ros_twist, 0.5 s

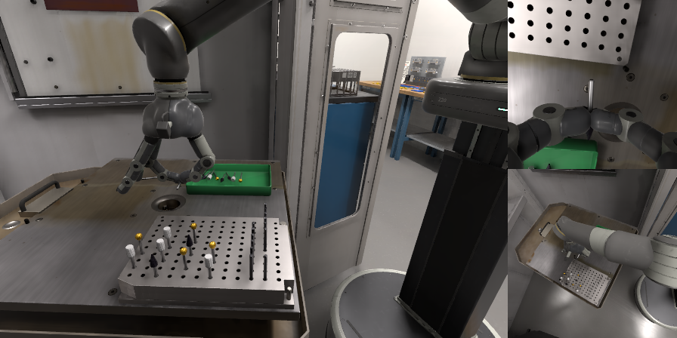R 751 -164 104, 3 -1 -100, 93 -36 3, 0, tips 0 -13 158, 30 106 171, 0 7 160, -30 100 174. Base. Camera 806 362 359, -36 -84 -41, -92 40 0

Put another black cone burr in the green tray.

twist: {linear: {x: -0.135, y: -0.152, z: -0.034}, angular: {x: -0.03, y: -0.08, z: -0.10}}
gripper: {position: 0.000}
thumb: {thumb_x: 0.000, thumb_y: 0.000, thumb_z: 0.000}
index: {index_x: 0.000, index_y: 0.000, index_z: 0.000}
middle: {middle_x: 0.000, middle_y: 0.000, middle_z: 0.000}
ring: {ring_x: 0.000, ring_y: 0.000, ring_z: 0.000}
cmd_vel: {linear: {x: 0.000, y: 0.000}, angular: {z: 0.000}}
